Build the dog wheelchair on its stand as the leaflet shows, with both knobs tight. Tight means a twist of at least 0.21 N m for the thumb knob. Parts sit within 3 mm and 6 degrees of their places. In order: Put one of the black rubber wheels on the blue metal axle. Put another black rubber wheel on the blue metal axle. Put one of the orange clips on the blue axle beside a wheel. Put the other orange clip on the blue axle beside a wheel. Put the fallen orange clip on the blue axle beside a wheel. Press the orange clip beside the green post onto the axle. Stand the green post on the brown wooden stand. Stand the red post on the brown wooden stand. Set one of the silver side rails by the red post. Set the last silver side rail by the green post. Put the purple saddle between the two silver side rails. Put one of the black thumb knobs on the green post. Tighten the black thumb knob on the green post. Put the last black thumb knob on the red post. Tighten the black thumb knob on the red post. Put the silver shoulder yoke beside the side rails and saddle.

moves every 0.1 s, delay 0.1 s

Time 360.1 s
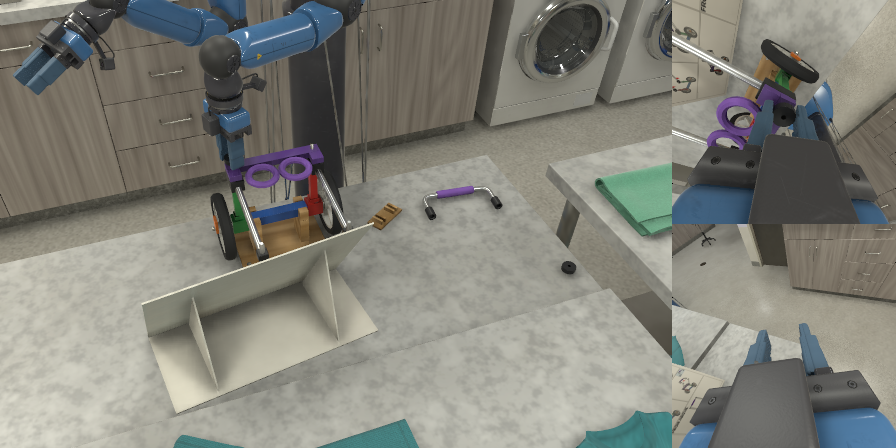C542 R358664523439543433426500567040e441677615 L452704516498600500441499580029e505647576

L500500500499535500500
L500500500499535500500
L500500500499535500500
L500500500499535500500
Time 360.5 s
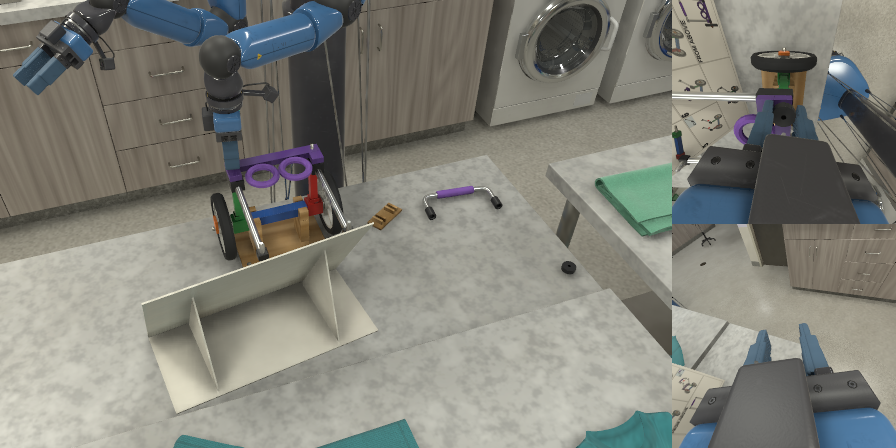C542 R358664523439543433426500567040e441677615 L452704516498600500490499599029e505647576

L500500500499535500500
L500500500499535500500
L499500500499535500500
L499500500499535500500
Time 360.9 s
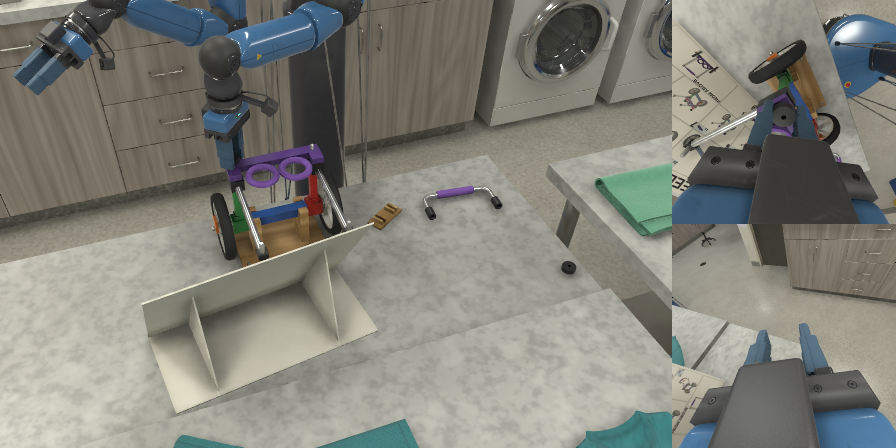C542 R358664523439543433426500567040e441677615 L452704516499600501543500590029e505647576

L500500500499535501500
L500500499499535501500
L500500500499535500500
L500500500499535500500
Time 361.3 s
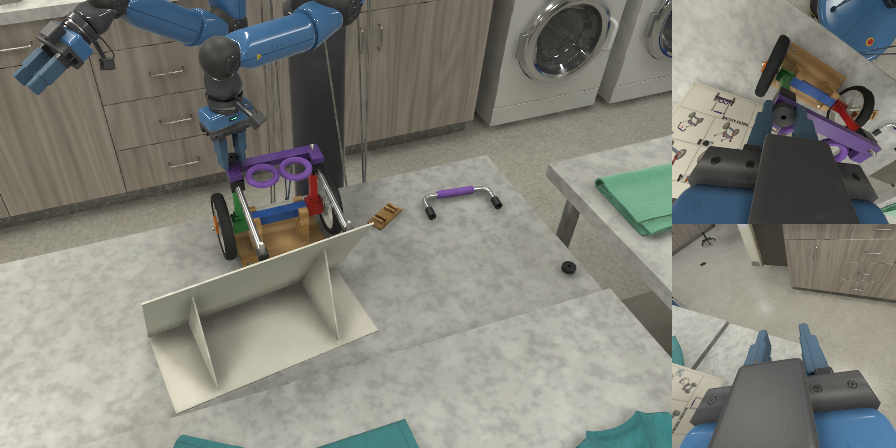C542 R358664523439543433426500567040e441677615 L452704516499600501583501556029e505647576

L500500500499535501500
L500500500499535501500
L499500500499535500500
L499500500499527500500
